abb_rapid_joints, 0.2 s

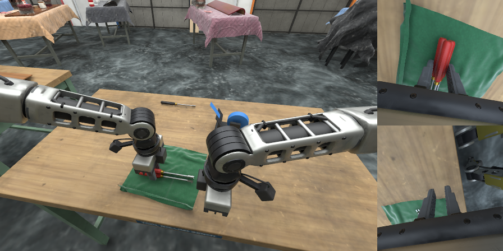R joints 81 26 -99 125 76 -84 19, 291 -51 911, 0 0 -100, -99 16 0, 20. L joints 93 33 -118 108 84 -64 -23, 394 126 867, 0 0 -100, 99 -13 0, 27. Torso joints 446. Base. Camera 123 4 1325, 73 3 -68, 5 -100 0
T_ROB_R: MoveAbsJ [80.7,26.5,-98.7,125.1,75.8,-84.3,19.1], vmax, fine, tool0;
T_ROB_R: g_MoveTo 19.6;
T_ROB_L: MoveAbsJ [92.8,33.2,-118.1,107.6,84.0,-64.0,-22.6], vmax, fine, tool0;
T_ROB_L: g_MoveTo 27.1;
Set_torso [446.3];
Set_base [0.0,0.0,0.0];

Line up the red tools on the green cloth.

T_ROB_L: MoveAbsJ [93.1,33.1,-117.8,107.5,84.4,-64.3,-22.7], vmax, fine, tool0;
T_ROB_L: g_MoveTo 10.1;
Set_base [-0.1,0.1,0.0];
